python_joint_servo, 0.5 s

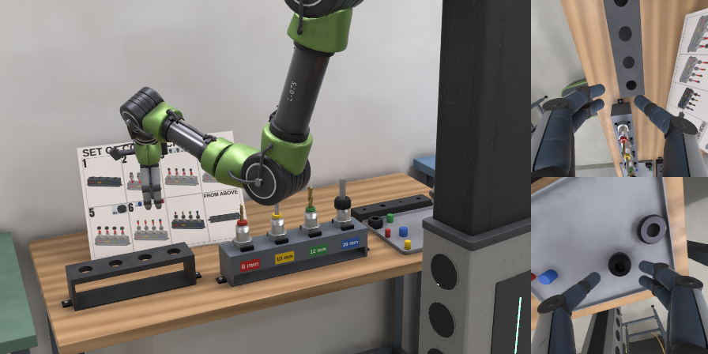R joints 41 6 76 38 -95 71, 420 -430 885, 0 0 -100, -40 -92 1, 53, tips 0 -35 145, 12 35 147, -12 35 147. L joints 23 12 98 28 -81 137, 559 367 1057, -1 0 -100, 92 -39 -1, 41, tips 0 29 145, 12 -28 147, -12 -29 147. Torso joints 821. Base. Camera -957 954 1690, 81 -47 -35, -51 -86 -3
right.servo_j([0.721, 0.113, 1.319, 0.657, -1.659, 1.242])
right.gripper.move(0.053)
right.move_thumb(0.000, -0.035, 0.145)
right.move_index(0.012, 0.035, 0.147)
right.move_middle(-0.012, 0.035, 0.147)
left.servo_j([0.401, 0.203, 1.707, 0.487, -1.406, 2.388])
left.gripper.move(0.041)
left.move_thumb(0.000, 0.029, 0.145)
left.move_index(0.012, -0.028, 0.147)
left.move_middle(-0.012, -0.029, 0.147)
torso.move(0.821)
base.move(0.000, 0.000, 0.000)

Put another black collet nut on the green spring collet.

right.servo_j([0.719, 0.134, 1.227, 0.655, -1.605, 1.198])
right.gripper.move(0.049)
right.move_thumb(0.000, -0.032, 0.145)
right.move_index(0.012, 0.033, 0.147)
right.move_middle(-0.012, 0.033, 0.147)
left.servo_j([0.400, 0.204, 1.706, 0.486, -1.406, 2.388])
left.move_index(0.012, -0.029, 0.147)
left.move_middle(-0.012, -0.030, 0.146)
